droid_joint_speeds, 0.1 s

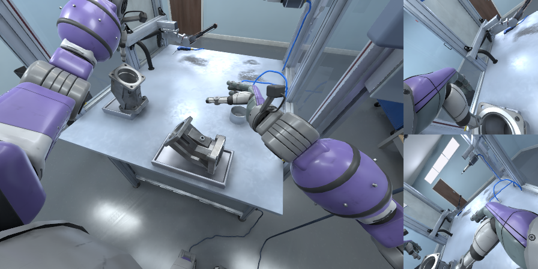R joints 48 29 -58 125 7 -55 133, 439 92 276, 25 94 -21, 95 -28 -12, 96, tips 15 -12 123, 21 101 126, 4 106 125, -13 106 121. L joints 73 43 -29 61 14 -88 30, 570 529 272, -7 23 -97, -72 -68 -11, 61, tips 15 -9 124, 21 -85 125, 4 -85 125, -13 -86 121. Torso joints 541. Camera 74 25 531, 60 21 -77, 33 -94 0

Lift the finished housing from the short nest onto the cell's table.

[0.14, -0.31, -0.16, -0.44, -1.09, 0.51, -0.57, 0.00, 0.000, 0.000, 0.000, 0.000, 0.000, 0.000, 0.000, 0.000, 0.000, 0.000, 0.000, 0.000, -0.01, 0.00, 0.00, 0.02, 0.00, -0.01, 0.00, 0.36, 0.000, 0.000, 0.000, 0.000, 0.000, 0.000, 0.000, 0.000, 0.000, 0.000, 0.000, 0.000, 0.000]
